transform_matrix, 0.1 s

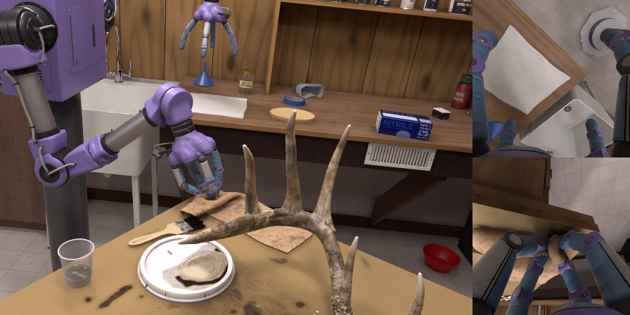R 572 -290 23, 42 -9 -90, 77 57 30, 13, tips 0 -16 178, 19 3 179, 0 17 181, -18 0 181. L 444 406 298, 0 0 -100, 0 -100 0, 195, tips 0 110 179, 110 0 179, 0 -110 179, -110 0 179. Camera 698 -1289 583, -5 91 -41, 99 10 9
right matrix: -0.484 0.767 0.422 0.572 0.819 0.566 -0.090 -0.290 -0.307 0.302 -0.902 0.023; gripper: 0.013; thumb: 0.000 -0.016 0.178; index: 0.019 0.003 0.179; middle: 0.000 0.017 0.181; ring: -0.018 0.000 0.181
left matrix: 1.000 0.000 0.000 0.444 0.000 -1.000 0.000 0.406 0.000 0.000 -1.000 0.298; gripper: 0.195; thumb: 0.000 0.110 0.179; index: 0.110 0.000 0.179; middle: 0.000 -0.110 0.179; ring: -0.110 0.000 0.179

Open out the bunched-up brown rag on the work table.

right matrix: -0.486 0.769 0.415 0.571 0.821 0.565 -0.087 -0.290 -0.301 0.298 -0.906 0.018; gripper: 0.001; thumb: 0.000 0.006 0.164; index: -0.014 0.000 0.157; middle: 0.000 -0.019 0.154; ring: 0.019 0.000 0.154
left matrix: 1.000 -0.001 0.000 0.444 -0.001 -1.000 0.000 0.405 0.000 0.000 -1.000 0.298
